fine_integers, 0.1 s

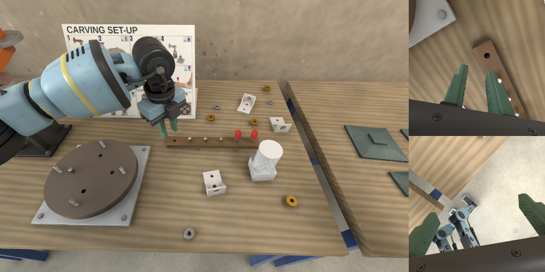R 253 -482 204, -1 0 -100, -58 -82 1, 110. L 552 101 86, -1 0 -100, 74 -67 -1, 26. Base. Head 0 50. Camera 209 0 470, 64 0 -77, 0 -100 0
25252,-48165,20384,29904,-9479,-121,11000,55248,10121,8596,-28709,-12691,122,2583,0,0,0,-6,8728

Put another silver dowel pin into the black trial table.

25244,-48177,20372,29917,-9483,-122,11000,56683,6009,7323,-29039,-12000,-17,2583,-12,-8,-1,15,8730
